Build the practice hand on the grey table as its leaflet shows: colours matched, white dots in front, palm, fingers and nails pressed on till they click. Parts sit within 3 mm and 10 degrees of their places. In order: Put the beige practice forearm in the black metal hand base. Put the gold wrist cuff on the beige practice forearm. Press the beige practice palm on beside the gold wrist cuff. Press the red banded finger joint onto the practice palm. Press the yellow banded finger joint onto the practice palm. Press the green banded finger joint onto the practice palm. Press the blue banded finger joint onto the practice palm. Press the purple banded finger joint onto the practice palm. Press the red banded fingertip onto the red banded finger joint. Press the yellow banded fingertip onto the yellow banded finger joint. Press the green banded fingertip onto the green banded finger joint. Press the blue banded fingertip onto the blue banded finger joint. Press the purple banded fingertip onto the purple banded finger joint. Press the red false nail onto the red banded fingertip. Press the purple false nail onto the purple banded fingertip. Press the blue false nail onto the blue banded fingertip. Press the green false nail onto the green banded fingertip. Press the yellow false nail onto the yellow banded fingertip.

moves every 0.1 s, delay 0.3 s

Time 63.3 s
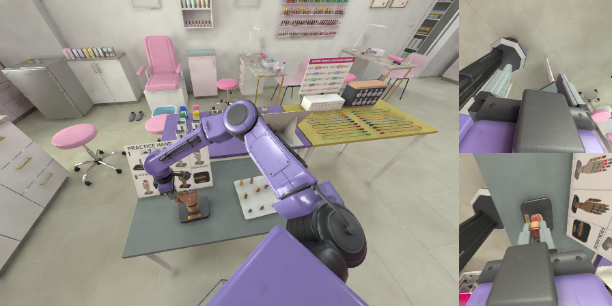C545 R441655337497600499479500598020e512557337 L380610199500600503424499565094e413588132 E458545

R500506500
R500506500
R500506500
R501506499
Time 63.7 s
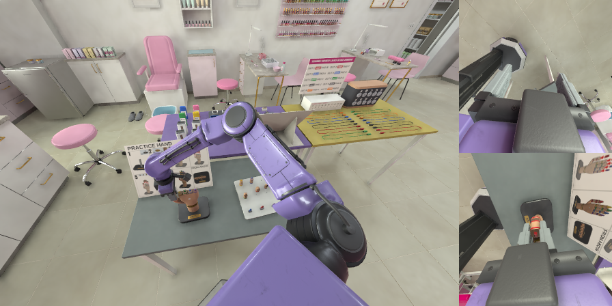C545 R441657337497600499478500598020e511558337 L380610199500600503424499565094e413588132 E458545

R501507499
R501509499
R501510499500500499500
R501511499
